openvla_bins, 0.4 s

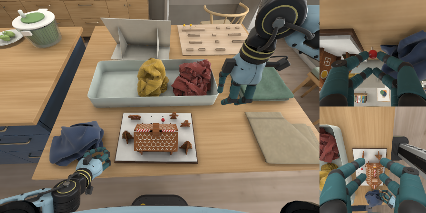R 202 -33 433, -1 57 82, 0 82 -57, 28, tips 19 -22 131, 19 22 131, -19 22 131, -19 -22 131. L -240 194 614, 5 -23 97, -100 -5 4, 13, tips 18 15 130, 19 -15 131, -19 -8 128, -19 7 128. Base. Head 0 55. Camera 687, 0 -57 -82

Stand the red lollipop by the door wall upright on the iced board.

128 128 128 128 128 128 64 128 128 128 128 128 128 128 128 128 128 128 128 133 114 135 79 126 132 0 128 128 128 128 128 128 128 128 128 128 128 128 128 128 128 128 128
